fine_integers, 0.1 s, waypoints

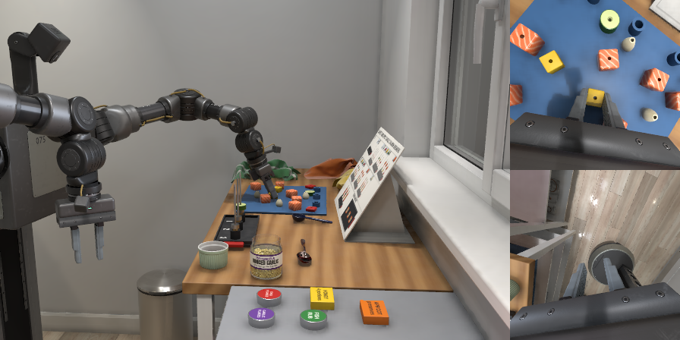R 400 -268 102, 0 0 -100, -71 -71 0, 32. L 547 607 26, 34 23 -91, 56 -83 0, 27. Base. Camera 1056 -1172 511, -30 93 -21, 95 31 0
40007,-26786,10222,29008,-12029,-14,3221,54718,60742,2613,-28288,-8595,-6052,2721,0,0,0

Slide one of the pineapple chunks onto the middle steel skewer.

39974,-26876,10271,28970,-12018,-22,3221,56523,57550,8240,-28296,-8587,-6070,2287,-3,-1,-4
